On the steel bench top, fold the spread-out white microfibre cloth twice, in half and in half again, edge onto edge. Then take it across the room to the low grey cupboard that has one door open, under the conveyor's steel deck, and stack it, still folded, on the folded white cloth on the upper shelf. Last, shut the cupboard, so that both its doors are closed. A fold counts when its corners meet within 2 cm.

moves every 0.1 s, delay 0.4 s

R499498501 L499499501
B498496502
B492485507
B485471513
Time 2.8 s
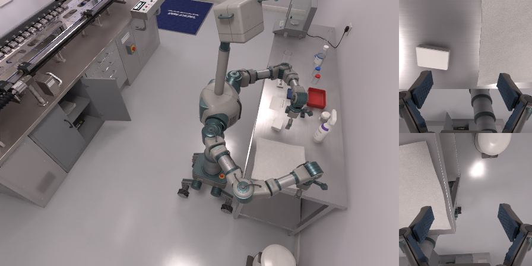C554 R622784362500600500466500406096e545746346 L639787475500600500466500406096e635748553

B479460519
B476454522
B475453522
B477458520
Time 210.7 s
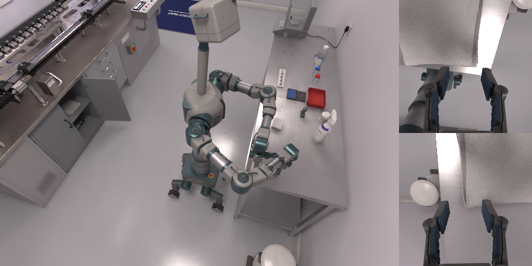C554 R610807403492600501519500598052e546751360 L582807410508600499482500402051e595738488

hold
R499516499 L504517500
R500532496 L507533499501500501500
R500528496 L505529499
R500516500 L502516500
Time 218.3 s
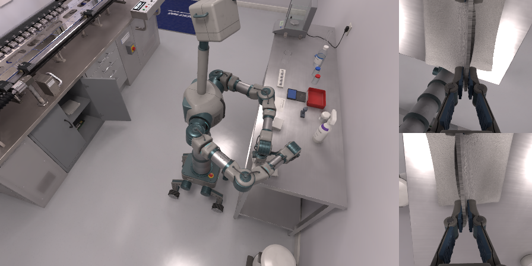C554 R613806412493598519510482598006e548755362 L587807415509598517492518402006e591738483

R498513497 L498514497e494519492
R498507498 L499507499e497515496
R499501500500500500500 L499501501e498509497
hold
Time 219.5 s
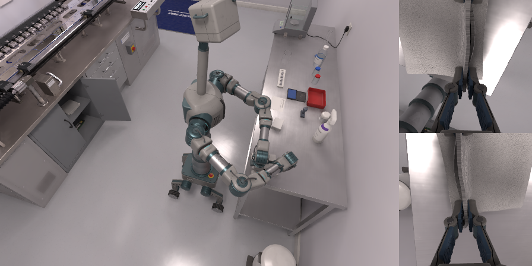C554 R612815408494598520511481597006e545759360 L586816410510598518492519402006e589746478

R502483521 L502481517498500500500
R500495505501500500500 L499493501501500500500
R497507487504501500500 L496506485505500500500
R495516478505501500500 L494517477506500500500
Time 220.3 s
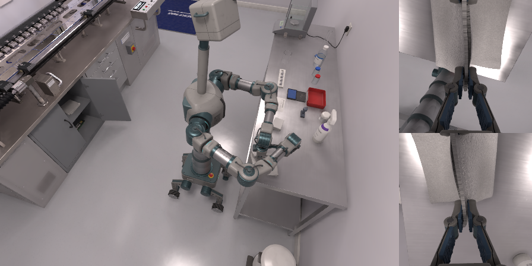C554 R614802420493599514511486598006e552752366 L588802421510599513492514401006e596737490

R498517495e495507497 L498518494501500500500
R499515496501500499500 L499517496
R499513496 L498515497
R498507498 L498508499500500499500
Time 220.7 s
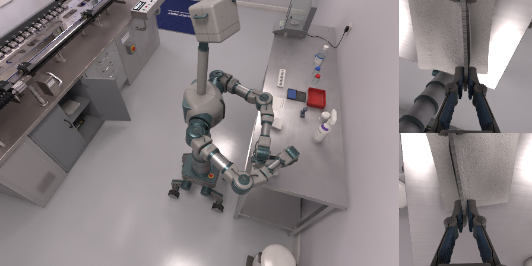C554 R613811411494598521511480597006e547758361 L586812411510598520493520402006e589744479

hold
hold
hold
R500498499499500500508 L499498499499500500508
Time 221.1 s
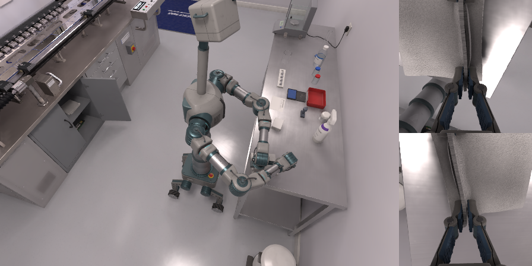C554 R612819408494597523511478597006e545761360 L586820409510597521493522403006e586749475

R500497497499500501521 L499497497499500501521e497507498
R499496496499500500500 L499496496499500501500e497512498
R499495495498500500524 L500496496498500500506e498514498
R499493490494500501500 L499494491494501500500e500507501
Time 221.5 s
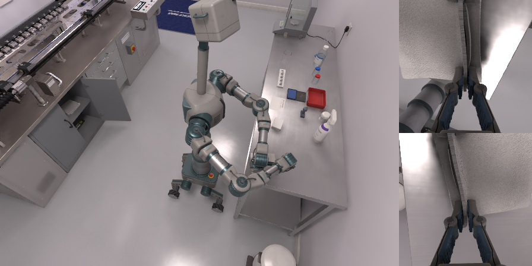C554 R612819408494597523510478597006e544761359 L586821408511597521493522403006e585750475

R499491486490499501531 L499491486490501501507e502502502
R500483487488499501500 L500483487488501501500
R499476488487500501523 L500477493487501502511
R492477482491506501500 L501478507491502503500
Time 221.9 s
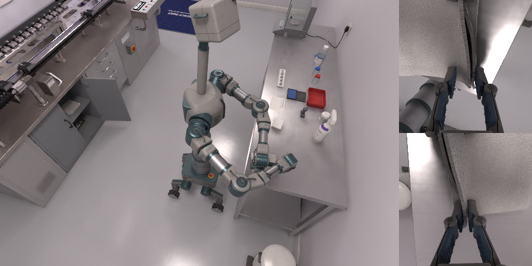C554 R612818406494598521511480597007e544760359 L586820406510598519493520402031e585753474

R485483473496513501530e483490486 L501485519497503505512
R482488466499516500500e476492482 L501489523500504505500
R481491465500516500522 L501491523501504505500
R482495471500516500500 L503495522
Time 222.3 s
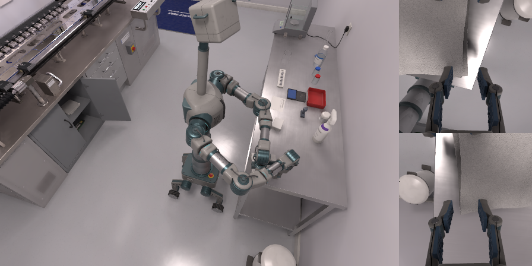C554 R612812399492600504510497599046e546755360 L586814400508600502491503400045e589751478

R484501479500516501512 L504498520
R485503482499516501500 L504498518
R486503484499515500500 L504498517
R491501491500509500500 L503498511
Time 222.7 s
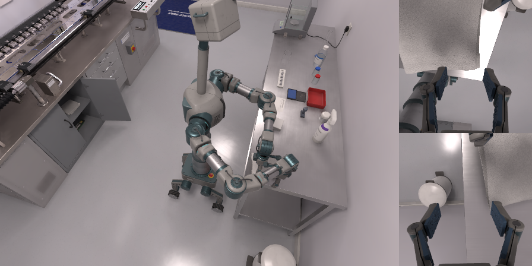C554 R606807387493600502529500596078e536751352 L586809408502600499486499401057e596749488

R496499498500503500500
L499499502
hold
R499498501499501500500 L502500503500500501492
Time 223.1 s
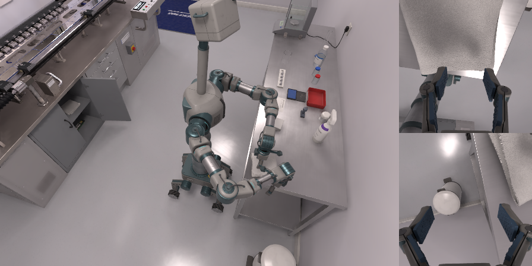C554 R598808376493600504554500584096e527752347 L588808416500600499485500401057e601748495

R494496496499507500500 L516508510500496501500
R488494490499514499497 L529518517500492500494
R486493488498517499500 L525522515500493500500
R486493487498518499497 L513520509500496500500
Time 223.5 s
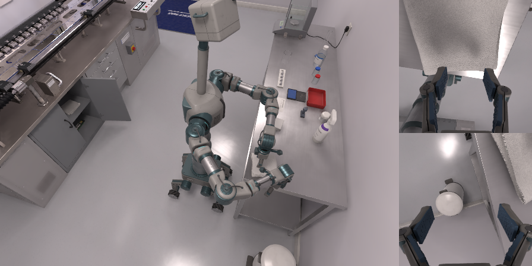C554 R598809375493600505556500583096e526752347 L589808417500600500485500401057e601748496

R486494487498518499500 L503517503
R485494487498517499500 L499515499
R486493487498517500500 L497508494
R486493488498517500497 L495501490
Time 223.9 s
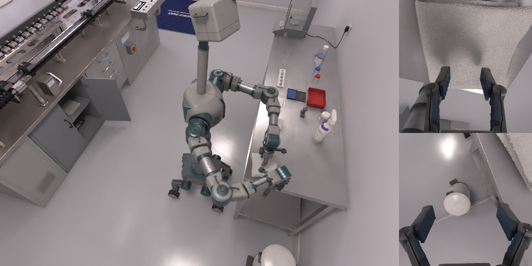C554 R594807371495600504570501571093e520752345 L598815422499600500493500400048e604752501

R486495489498517499500e485496496 L495498486
R485496489498518499500 L495499483
R485496490498518499500 L494499482
R485497491499517499497 L494498482
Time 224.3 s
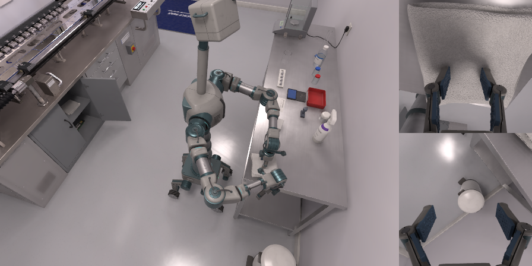C554 R588805365497600502587501550091e512751342 L599822421499600500494500400048e603756500

R486499493499517500500 L494498482
R487500496499517500500 L495499482
R487501497499517500500 L495499484
R486501497500518500500 L496497487
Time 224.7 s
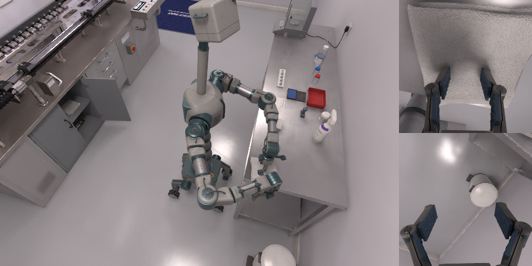C554 R581804360499600500597501524088e504750340 L597822414499600501494501400048e599757493

R486502498500518500500 L497491492
R486503499500517500496 L498484497499500500497
R486503500500517501500 L498480501499502500500
R485503500500517500495 L499479504500505500496
